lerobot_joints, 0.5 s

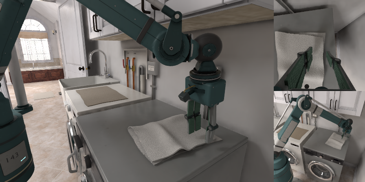R joints -2 39 123 9 85 -37, 985 77 905, 8 16 -98, 62 -78 -8, 58. Torso joints 99. Camera 872 -458 1200, -23 94 -26, 97 24 -1
{"j1.pos": -1.8, "j2.pos": 39.4, "j3.pos": 123.5, "j4.pos": 8.9, "j5.pos": 85.4, "j6.pos": -36.7, "grip.pos": 36, "t1.pos": 99.3}

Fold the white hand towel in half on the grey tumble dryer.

{"j1.pos": -3.0, "j2.pos": 42.9, "j3.pos": 123.2, "j4.pos": 5.6, "j5.pos": 89.9, "j6.pos": -34.9, "grip.pos": 36, "t1.pos": 99.2}
